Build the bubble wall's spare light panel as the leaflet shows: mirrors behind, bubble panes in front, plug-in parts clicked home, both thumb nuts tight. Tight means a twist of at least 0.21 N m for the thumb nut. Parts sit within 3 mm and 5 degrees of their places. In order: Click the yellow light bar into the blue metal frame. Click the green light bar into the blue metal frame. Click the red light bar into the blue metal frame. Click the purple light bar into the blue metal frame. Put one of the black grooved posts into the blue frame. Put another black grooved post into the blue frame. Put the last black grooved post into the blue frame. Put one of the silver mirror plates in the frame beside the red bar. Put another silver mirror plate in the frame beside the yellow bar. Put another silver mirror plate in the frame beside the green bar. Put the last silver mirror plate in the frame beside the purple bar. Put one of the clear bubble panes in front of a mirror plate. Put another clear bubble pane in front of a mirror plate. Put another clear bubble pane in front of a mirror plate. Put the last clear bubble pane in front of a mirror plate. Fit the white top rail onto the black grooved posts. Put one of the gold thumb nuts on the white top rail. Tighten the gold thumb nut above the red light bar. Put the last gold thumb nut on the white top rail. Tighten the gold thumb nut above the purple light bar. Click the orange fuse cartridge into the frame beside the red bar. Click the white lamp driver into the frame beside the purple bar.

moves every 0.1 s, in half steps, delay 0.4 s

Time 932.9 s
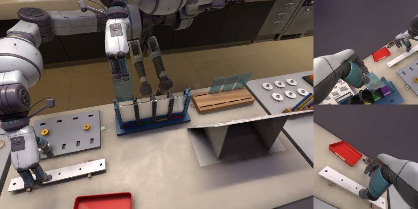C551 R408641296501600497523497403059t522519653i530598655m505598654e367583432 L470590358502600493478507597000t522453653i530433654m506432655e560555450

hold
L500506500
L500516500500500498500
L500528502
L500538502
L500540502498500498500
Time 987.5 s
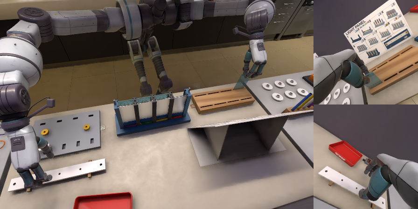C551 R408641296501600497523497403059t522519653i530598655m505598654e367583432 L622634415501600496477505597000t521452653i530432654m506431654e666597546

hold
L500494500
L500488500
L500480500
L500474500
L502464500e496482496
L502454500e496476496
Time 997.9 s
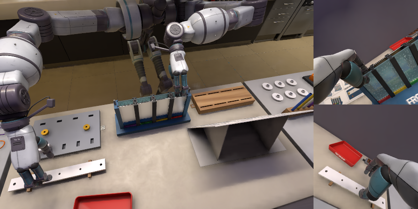C551 R408641296501600497523497403059t522519653i530598655m505598654e367583432 L526626373511591460482541589000t522452653i530431655m506431655e621578467

hold
L502498500
L502498498t500491497i500508497m500506497
L502498498t500497499i500503499m500502499
Lt500501500i500499500m500499500
hold
Li500499500m500499500
Lt500501500i500499500m500499500
Lt500502500i500497500m500496500
Lt499503500m500495500
hold
Lt500501500m500496501
Lt500499500m500496501
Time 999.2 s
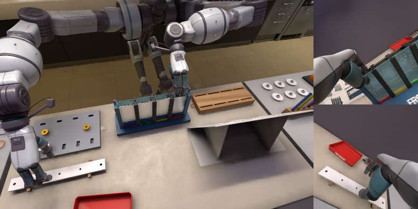C551 R408641296501600497523497403059t522519653i530598655m505598654e367583432 L526625373511591460482541589006t522455653i530428655m506429654e621578467

hold
Lm500496502
Lm500496502
hold
R500502500i500499500m500499500 L500500498m500496502
R500508500 L500492500e500488504
R502518498 L498482502m500496502
R502530500 L496468504
R502542500 L498458508t500501500m500501499
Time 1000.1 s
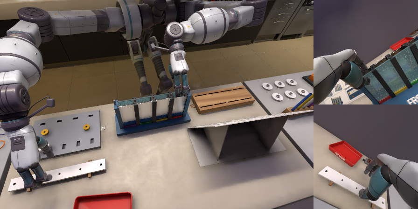C551 R408641296501600497523497403059t522519653i530598655m505598654e367583432 L526625373511591460482541589009t522456653i530426655m506427654e621578467

R502544500502500500500 L504448512500502500500i500500499m500503498e508472518
R500544500 L514448516500504500500t500502500i500499499m500502499e518472528
R502542500 L528456524500508500500t500505501i500496500m500497500e535484540
R502540500 L542468533500512502500t500509500i500492500m500493500e555498553
R502534502 L558478537498514502500t500510500i500492500m500492500e569508565
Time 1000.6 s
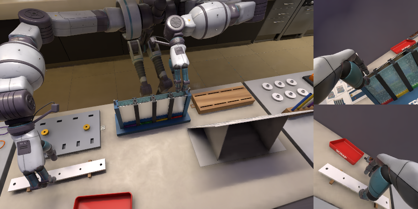C551 R408648296501600498524497403058t522518653i530597655m505597654e367584431 L526617374511591460482541589011t522456653i530426655m506424655e621574468

R502528502 L566486537498516502500e575516575
R500526502 L565490539498516502500e573522579
R498522500 L562488537498516502500t500501500m500499500e567522581
R500514498 L560488537498518502500e563522585
R500512500 L559490539500518502500e557524585
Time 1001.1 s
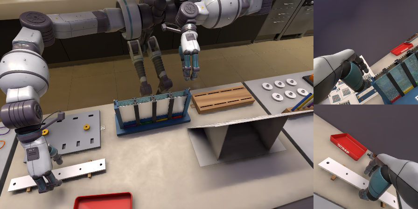C551 R409659296501600498524498403058t522518653i530597655m505597654e368587430 L536608382507590458491543590027t521466653i530418654m506418655e632570481

R502504500 L562488537500516502500e553524585
R500504500 L560492535500516502500e547526583
L552492529498514502500e535520572
L542494521500510502500
R498500500 L530496514500506500500
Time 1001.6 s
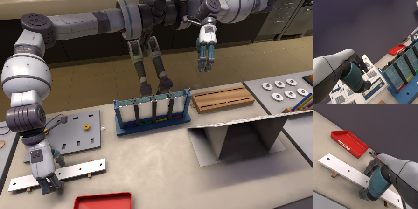C551 R408663296501600498524498403058t522518653i530597655m505597654e368589429 L552605393499590456505544590031t521468653i530417655m506416655e649576503

L518498508500504500500
L508498504
L504500502
hold
hold
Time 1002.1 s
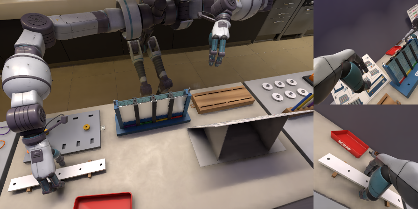C551 R408664296501600498523498403058t522518653i530597655m505597654e368589429 L564603399494589455513545588031t521468653i530417655m506416655e658581521

hold
Rt500504500i500496500m500496500 L500500500500502500500
R502502498t500503500i500498500m500499500
Rt500512499i500493499m500496499
Rt500502500i500498500m500498500
Rt500504500i500496500m500497500
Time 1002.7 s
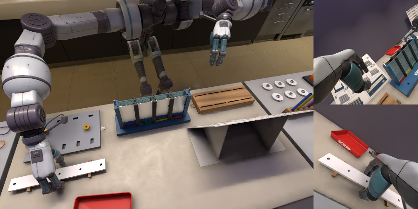C551 R408664296501600498524498403058t522518653i530597655m505597654e368589429 L564603399493589455514545588031t521468653i530417655m506416655e659582522

Rt500497500i500501500m500500501
Rt500502500i500498500m500498500
Rt500503500i500496500m500495500
hold
Rt500499500i500496500m500495500
Rt500504500i500498500m500499500
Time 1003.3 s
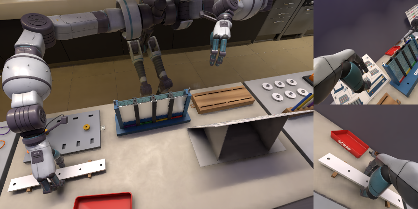C551 R409664296501600498524498403046t522525653i530591654m506592654e368589429 L564603399493589455515545588031t521468653i530417655m506416655e659582522

Rt501515497i500492498m500496498
Rt502526494i500486497m501494498
Rt502528492i500483495m501492497
Rt502528492i500482495m500490497
Rm500490497
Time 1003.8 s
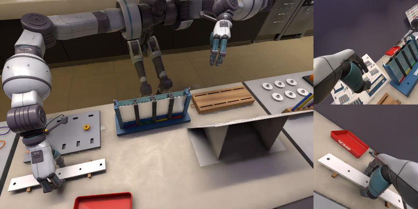C551 R409664296501600498524498403041t522526653i530588655m505588655e368589429 L565603399493589455515545588031t521468653i530417655m506416655e659582522

Rt502527493
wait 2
R500494500
R500486500
R500476500
R502468502
R504452508
R506440512
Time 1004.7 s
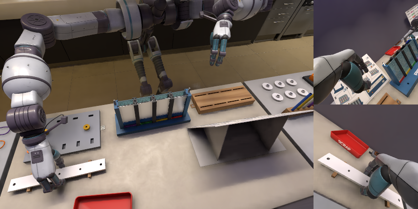C551 R409663296501600498523498403038t522529653i530587654m506588654e368589429 L564603399493589455515545588031t521468653i530417655m506416655e659582522

R506428520
R506422526
R506418530
R506418530
R508416530
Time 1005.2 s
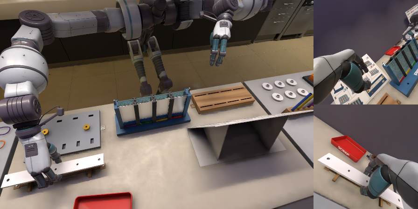C551 R410649299501600498524498403038t522529653i530587654m506588654e366585433 L565603399493589455515545588031t521468653i530417655m506416655e659582523

R510418530
R512420532
R514426534e492492514
R521440540
R531456546
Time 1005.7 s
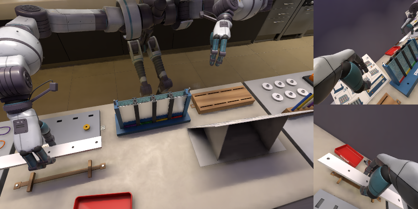C551 R411629306501600498523498403038t522529653i530587654m506588654e362582438 L564603399493589455515545588031t521468653i530417655m506416655e659582523

R547468551
R557480555
R561488555
R561492553
R561492557
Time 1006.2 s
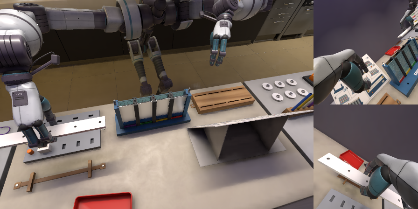C551 R417613317501600498523498403038t522529653i530587654m506588654e359581443 L564603399493589455515545588031t521468653i530417655m506416655e659582522

R561492561t503528493
R563488563
R567488561e504492500
R569490555e510484494
R571496547e514474490
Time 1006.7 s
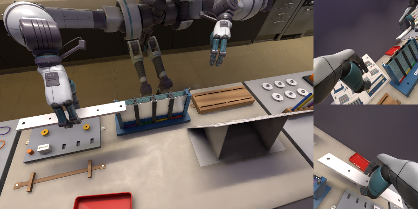C551 R435610334501600498523498403038t522529653i530587654m506588654e356581447 L564603399493589455515545588031t521468653i530417655m506416655e659582522

R575496539502498500500e522462486
R580500533e530458482
R584500529e536456478
R584500525
R582500525
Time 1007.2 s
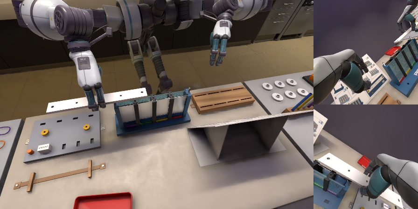C551 R452608347500600498523498403038t522529653i530587654m506588654e357577446 L564602399493589455515545588031t521468653i530417655m506416655e659582522

R582500527
R582502529
R580502527
R572504521
R562508515e544474479
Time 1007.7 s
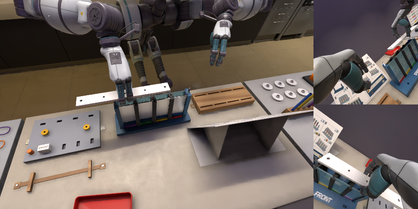C551 R475609355500600499524499403038t522529653i530587654m506588654e367565441 L565603399493589455515545588031t521468653i530417655m506416655e659582522

R550512511e536484480
R538514509e528488484
R524514506
R516510504
R508508502
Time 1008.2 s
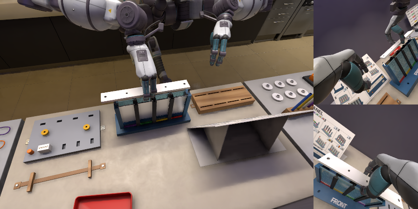C551 R494611361500600499524499403038t522529653i530587654m506588654e380553435 L565603399493589455515545588031t521468653i530417655m506416655e659582522

hold
R500502502
hold
hold
R500500500
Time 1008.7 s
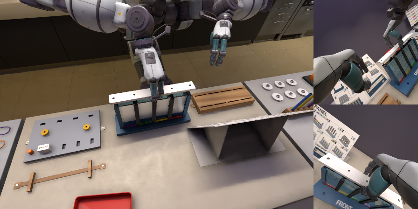C551 R500614362500600499524499403038t522529653i530587654m506588654e385551432 L565603399493589455515545588031t521468653i530417655m506416655e659582522

Rt504528492i499482496
hold
hold
R500500500
R500502500500502500500
R500504500
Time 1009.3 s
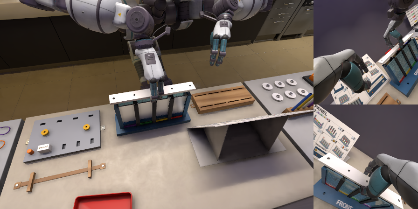C551 R500614362501600499524499403038t522529653i530587654m506588654e385551432 L565603399493589455515545588031t521468653i530417655m506416655e659582522

hold
R500500500500500502500
hold
hold
hold
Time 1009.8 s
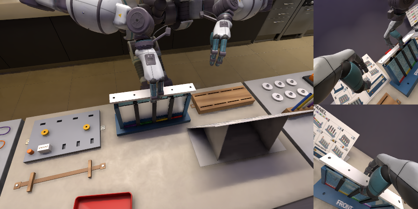C551 R500615362501600499523499403038t523529653i530587655m506587654e385551432 L565603399493589455515545588031t521468653i530417655m506416655e659582522

hold
hold
R500500500500498500500t501527492m500491498
R500500500500496500500
R500500500500496500500
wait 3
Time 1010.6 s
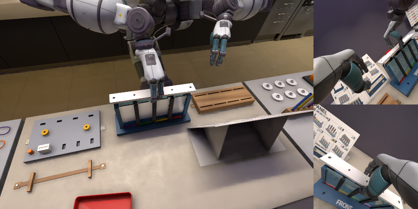C551 R500615362500600499524499403038t523529653i530587655m506587654e386551432 L565603399493589455515545588031t521468653i530417655m506416655e659582522

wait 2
R500496500
R500492500
R500490502500498502500
R500492504498496504500
R500494502498498504500
R500494502
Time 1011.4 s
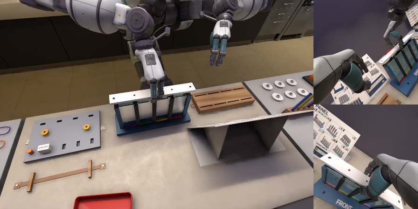C551 R500615362500600499525499403038t523529653i530588655m505588655e385551432 L565603399493589455515545588031t521468653i530417655m506416655e659582522

hold
hold
hold
Rt500527493i500481495
hold
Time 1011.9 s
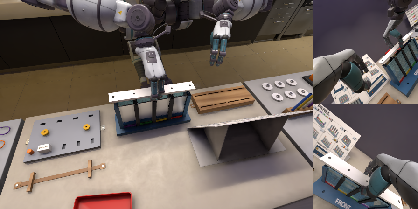C551 R500613363498600498527499404038t523529653i530588655m505588655e386550432 L565603399493589455515545588031t521468653i530417655m506416655e659582522

hold
R500500500
R502502498
hold
R500500498
hold
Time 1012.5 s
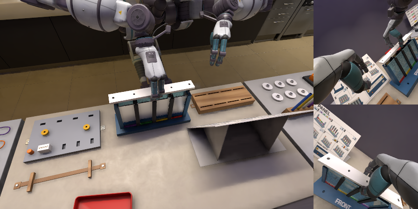C551 R500613363498600498527499404038t521529653i530587655m505588655e386550432 L565603399493589455515545588031t521468653i530417655m506416655e659582522

hold
hold
hold
hold
hold
Rt503528492m501490497
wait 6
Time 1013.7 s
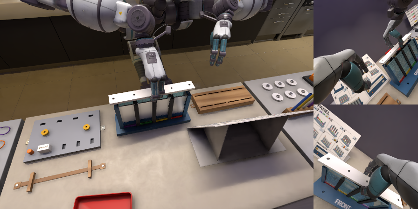C551 R500613362498600498527499404038t521529653i530587655m506588655e386550432 L565603399493589455515545588031t521468653i530417655m506416655e659582522

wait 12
R502498500498502502500t504528492i499482495
hold
R502496500500502500500
R500496500500504500500
R500498500500504502500
R502498502500504502500
hold
R502496500
hold
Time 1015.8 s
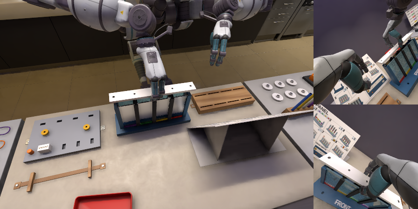C551 R500613362497600497525498403038t523529653i530587655m506587655e387549432 L565603399493589455515545588031t521468653i530417655m506416655e659582522

hold
hold
hold
hold
hold
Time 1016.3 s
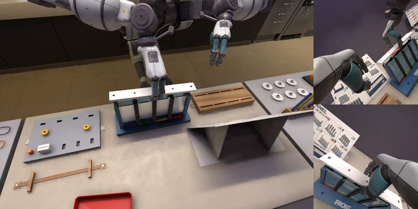C551 R500613362496600497523498403038t523529653i530587655m506587655e388548432 L564603399493589455515545588031t521468653i530417655m506416655e659582522

R498498502
hold
R498500504
hold
R500502502
R500502502
R498504504t501527492
R498504504
R500504502
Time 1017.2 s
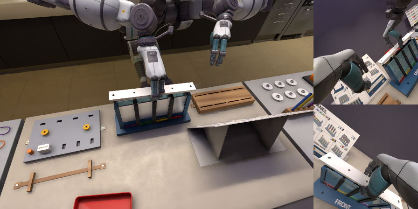C551 R500613363496600497523498403038t523529653i530587655m506587655e388548432 L565603399493589455515545588031t521468653i530417655m506416655e659582522

hold
R500502500
R500502500
hold
hold
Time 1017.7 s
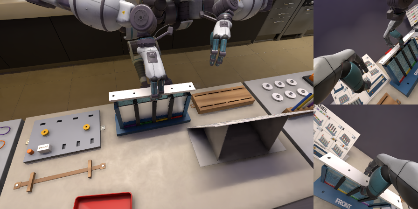C551 R500614363496600497523498403038t522529653i530587655m506587655e388549432 L564603399493589455515545588031t521468653i530417655m506416655e659582522

hold
hold
R500500498
hold
R498500498
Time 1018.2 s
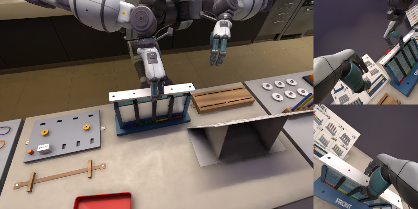C551 R500615363496600497523498403038t522529653i530587655m506587655e388549432 L565603399493589455515545588031t521468653i530417655m506416655e659582522

R498500498498500502500
hold
R502498500500500502500
R502498500500500502500
R502498500500500504500
R500498502
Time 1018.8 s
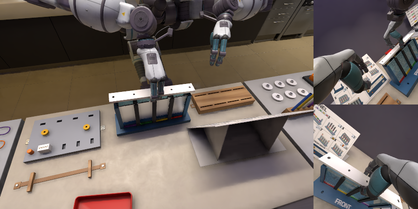C551 R499615363495600497523498403038t522529653i530587655m506587655e388549432 L564603399493589455515545588031t521468653i530417655m506416655e659582522

hold
hold
hold
hold
R500500498
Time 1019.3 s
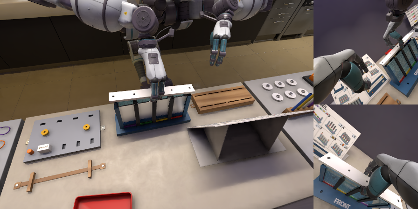C551 R500615363493600497523498403038t522529653i530587655m506587655e389547432 L565603399493589455515545588031t521468653i530417655m506416655e659582522

R500500496500500498500
R500502498
R500504498500498498500
R500502498500498498500
hold
R500498500500500498500
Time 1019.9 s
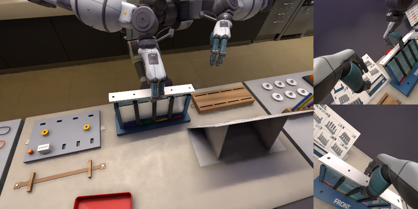C551 R500615362494600497523498403038t522529653i530587655m506587655e389548432 L565603399493589455515545588031t521468653i530417655m506416655e659582522

hold
hold
hold
hold
hold
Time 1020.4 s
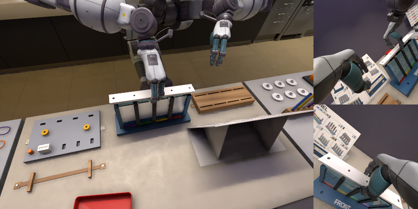C551 R500615362495600497524498403038t522529653i530587655m506587655e388549432 L565603399493589455515545588031t521468653i530417655m506416655e659582522

R502500502
hold
R502502500500500498500
R500502500
R498502500502500498500
hold
R500500500500500498500
R500502502
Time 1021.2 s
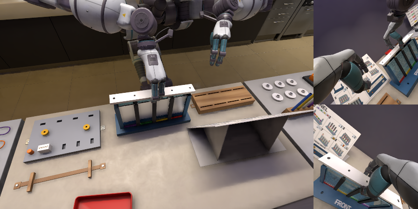C551 R500616362496600497524498403038t521529653i529587655m506587655e388549432 L565603399493589455515545588031t521468653i530417655m506416655e659582522

R500504502500500498500
hold
R500500500500500498500
hold
hold
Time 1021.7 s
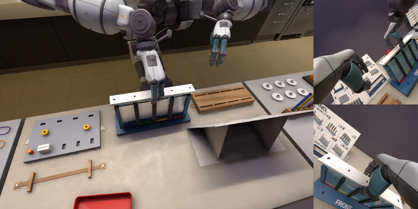C551 R500617362498600497524498403038t521529653i529587655m506587655e387550432 L565603399493589455515545588031t521468653i530417655m506416655e659582522

hold
R500502500
R500504500
R500506498
R500508498
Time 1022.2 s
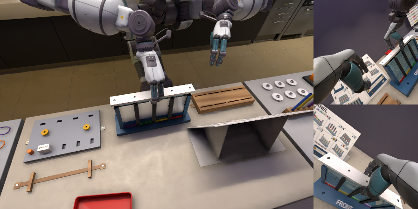C551 R500617362499600497524498403038t521529653i529587655m506587655e386551432 L565603399493589455515545588031t521468653i530417655m506416655e659582522

R498510500
R498510502t503528492m500490496
R500510500
R500508500
R500508500
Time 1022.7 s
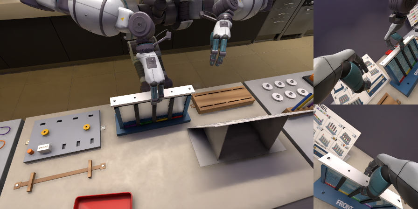C551 R500619362499600498524498403038t521529653i529587655m506587655e386551431 L565603399493589455515545588031t521468653i530417655m506416655e659582522

R498506500
R498504500
R500504500
hold
hold
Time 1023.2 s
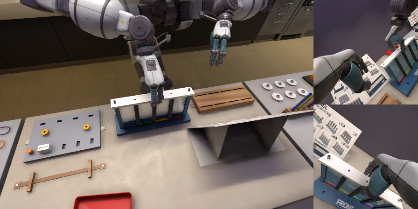C551 R500621362499600497524498403038t522529653i529587655m506587654e386552431 L565603399493589455515545588031t521468653i530417655m506416655e659582522

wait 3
R500502500
Rt502521495i500487497m500493498
Rt501507499i500495499m500497499
Rt500499500i500501500m500501500
hold
Ri500501500m500501500
Rt500499500
Rt500497500i500502500m500503500
Rt500493500i500507500m500507500
Rt500492500i500508500m500508500
Rt500495500i500505500m500504500
hold
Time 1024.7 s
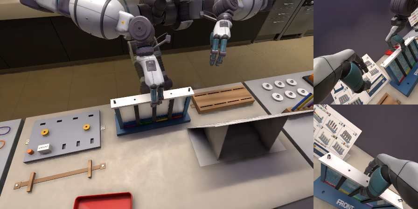C551 R500622362499600497524498403043t521526653i530589655m505590655e386552431 L565603399493589455515545588031t521468653i530417655m506416655e659582522

hold
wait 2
R500486500e498502500 L508500504
R500470500 L516502510500504500500
R496458500 L524502516500508500500
R490450500 L530502520500508502500
